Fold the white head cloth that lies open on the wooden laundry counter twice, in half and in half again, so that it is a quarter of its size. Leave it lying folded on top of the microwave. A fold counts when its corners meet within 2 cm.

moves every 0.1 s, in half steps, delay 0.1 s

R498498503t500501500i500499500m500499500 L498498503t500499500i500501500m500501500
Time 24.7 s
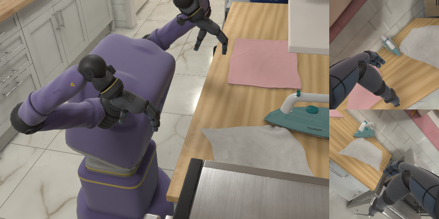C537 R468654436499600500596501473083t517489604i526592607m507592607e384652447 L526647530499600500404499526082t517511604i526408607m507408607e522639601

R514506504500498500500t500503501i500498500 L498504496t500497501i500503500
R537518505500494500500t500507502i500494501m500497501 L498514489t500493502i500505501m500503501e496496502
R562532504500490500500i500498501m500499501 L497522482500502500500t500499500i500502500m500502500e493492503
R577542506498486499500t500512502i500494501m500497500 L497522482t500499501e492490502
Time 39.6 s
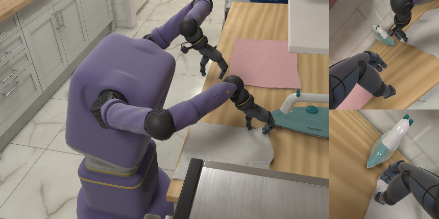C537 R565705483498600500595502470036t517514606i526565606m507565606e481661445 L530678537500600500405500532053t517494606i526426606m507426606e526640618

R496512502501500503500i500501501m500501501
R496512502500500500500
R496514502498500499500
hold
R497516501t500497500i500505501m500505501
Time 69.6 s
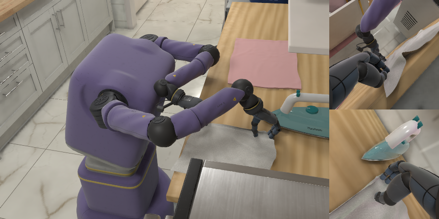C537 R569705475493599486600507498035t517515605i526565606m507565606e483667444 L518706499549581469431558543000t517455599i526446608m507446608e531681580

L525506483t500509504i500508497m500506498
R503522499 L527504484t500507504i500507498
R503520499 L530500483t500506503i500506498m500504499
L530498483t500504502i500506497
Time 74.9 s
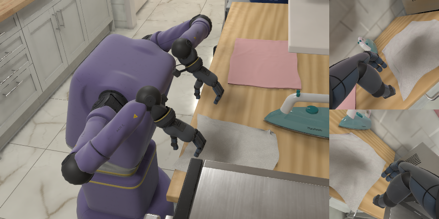C537 R501681437500600499593500464052t516506605i526574607m507574607e421679421 L522682504500600501407499537052t516494606i526426606m507426606e522649585

R518502509500492500500 L515502495498504496500t500495500i500503500e501498506
R546510517500482500500t500502500i500498500m500498500 L539506484494510491500t500498500i500501500m500501500e502494508
R568516524500472500500t500505501i500498500m500499500 L564510474490516489500t500495500i500505500m500505500e513512509
R582518528500466500500t500502500i500499500m500499500 L575514467490520486500t500493500i500507500m500507500e519526503
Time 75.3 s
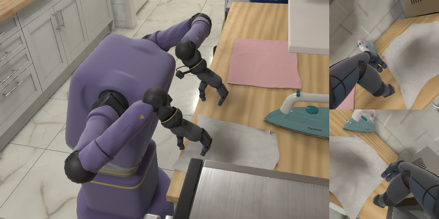C537 R510683440500600500597500476049t517508605i526573607m507573607e426677421 L530684500505600497410506543047t517491606i526428606m507428606e522648586

R588522530500464500500t500505500i500497500m500498500 L583516463489522484500t500497500i500502500m500501500
R588520530500464500500t501500500i500499500m500499500 L583514463487524483500t501489499i500508499m500504500
R586520529500464500500t500505500i500496500m500498500 L583516463489524484500t500495500i500507500m500507500
R586518529501464498500t500501500i500499500 L585516464489524484500t500495500m500507500
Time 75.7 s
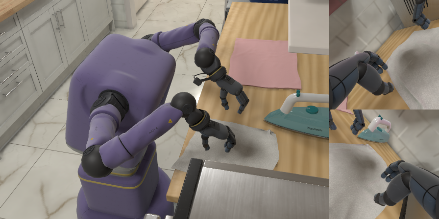C537 R529689446499600500600501503044t517511606i526571607m507571607e440672422 L549688491515598487420519557031t517482605i526435606m507435606e527657586

R586520529501466498500t500505500i500496500m500498500e580496516 L581518462489522484500t500492498i500507498m500504499e511544486
R587524531501466498500t499500500i500499500e583494522 L580520463489520484500t500497500i500505500m500505500e507546481
R573528527500474500500t500504499i500496499m500498499e570492524 L568522472490518486500t500497500e507542478
R558526520498484499500t500499500i500499500m500499500e553492522 L552526481494512491500i500503501m500503501
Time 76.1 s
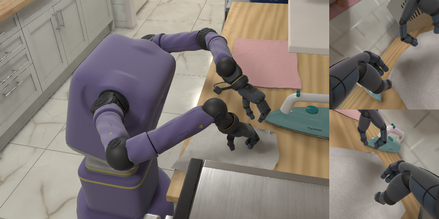C537 R548695451498600500596501527039t517514605i526569607m507569607e456670426 L566693482522595477433532567020t517477605i526442606m507442606e529665583

R543528518499490497500t500505499i500496499m500498499e539492518 L539526487496506495500t500497500i500504500m500504500
R537530516499494497500t500499500i500499500m500499500 L533530490497504498500t500497500i500505500m500505500
R532528513t500504500i500496500m500498500 L529532492497502498500t500497500i500505500m500505500
R527526510500498500500t500498501i500499501 L524528496t500497500i500505500m500505500
